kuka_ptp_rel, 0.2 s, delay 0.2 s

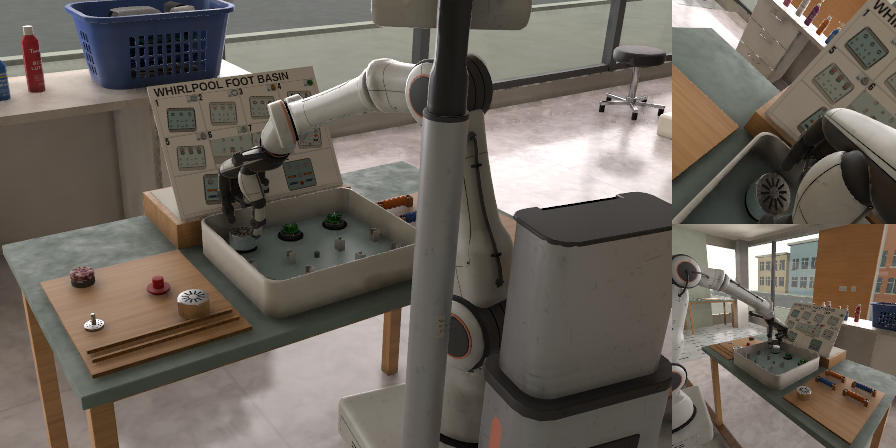R joints -18 10 105 -5 30 -13, 649 219 73, 3 0 -100, 93 36 3, 40, tips 21 24 177, 21 109 178, 9 62 105, -14 57 94, -30 55 84. Torso joints 347. Base. Camera -795 582 754, 84 -34 -42, -36 -93 2

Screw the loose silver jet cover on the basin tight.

PTP_REL {A1 2.34, A2 1.80, A3 -2.07, A4 9.58, A5 5.57, A6 -20.31}
